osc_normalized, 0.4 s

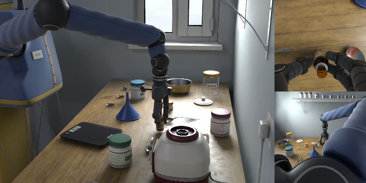R 847 -222 45, 0 1 -100, 0 100 1, 22, tips 0 -24 176, 15 20 178, -15 20 178. Base. Camera 1187 -1564 618, -30 91 -30, 95 31 -2

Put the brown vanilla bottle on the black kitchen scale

[0.000, 0.002, 0.011, 0.000, 0.000, 0.000, 0.91, 0.000, 0.000, 0.000, 0.000, 0.000, 0.000, 0.000, 0.000, 0.000, 0.000, 0.000, 0.000]
